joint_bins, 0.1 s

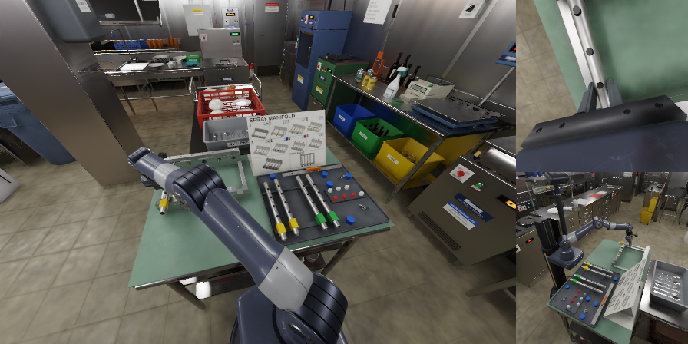R joints -40 68 30 -10 71 43, 617 426 58, 26 0 -97, 0 -100 0, 21. Torso joints 526. Base. Camera 22 137 656, 70 -16 -69, -22 -98 0

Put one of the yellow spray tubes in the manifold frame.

128 129 128 128 128 128 0 128 128 128 128
